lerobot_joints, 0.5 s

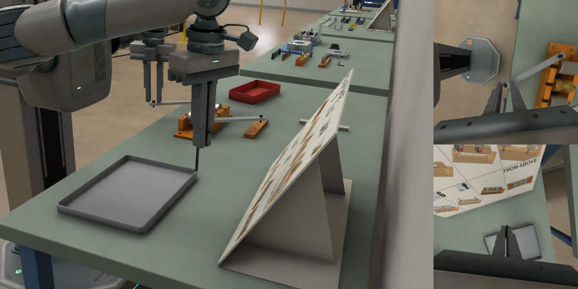R joints 111 44 -95 67 -80 105 -134, 693 -420 156, 0 0 -100, -39 -92 0, 4. L joints 116 16 -93 133 -68 76 40, 346 11 67, 0 0 -100, 96 28 0, 22. Torso joints 544. Base. Camera 986 -1111 467, -33 86 -39, 93 38 5
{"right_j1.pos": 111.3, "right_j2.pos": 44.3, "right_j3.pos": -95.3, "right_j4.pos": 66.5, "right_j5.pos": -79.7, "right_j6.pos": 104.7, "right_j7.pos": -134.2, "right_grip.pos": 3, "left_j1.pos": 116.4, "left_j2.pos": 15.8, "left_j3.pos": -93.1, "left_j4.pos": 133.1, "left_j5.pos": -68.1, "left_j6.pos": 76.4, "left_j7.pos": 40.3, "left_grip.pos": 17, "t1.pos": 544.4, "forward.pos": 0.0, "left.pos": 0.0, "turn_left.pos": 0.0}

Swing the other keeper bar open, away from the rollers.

{"right_j1.pos": 111.3, "right_j2.pos": 44.3, "right_j3.pos": -95.3, "right_j4.pos": 66.5, "right_j5.pos": -79.7, "right_j6.pos": 104.7, "right_j7.pos": -134.2, "right_grip.pos": 0, "left_j1.pos": 117.2, "left_j2.pos": 16.1, "left_j3.pos": -92.5, "left_j4.pos": 132.2, "left_j5.pos": -66.8, "left_j6.pos": 76.8, "left_j7.pos": 40.9, "left_grip.pos": 17, "t1.pos": 544.4, "forward.pos": 0.0, "left.pos": 0.0, "turn_left.pos": 0.0}
